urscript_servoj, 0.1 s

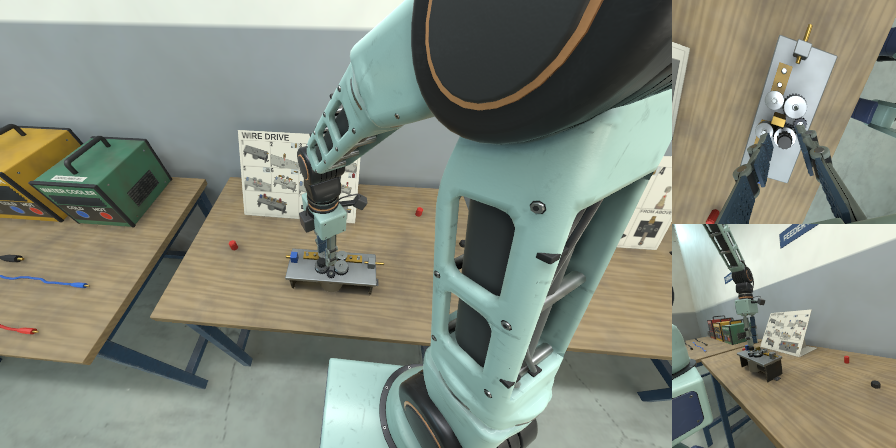R joints -32 14 0 124 0 42 88, 349 204 156, 0 0 -100, -82 -57 0, 36. Torso joints 380. Base. Camera -4 143 692, 64 6 -76, 10 -100 0
servoj([-0.5611, 0.2483, 0.0071, 2.1674, -0.0029, 0.7292, 1.5386])
rq_move(189)
set_torso([0.380])
set_base([0.000, 0.000, 0.0000])

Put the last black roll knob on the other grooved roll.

servoj([-0.4254, 0.2177, 0.0035, 2.1732, -0.0009, 0.7622, 1.1972])
rq_move(174)
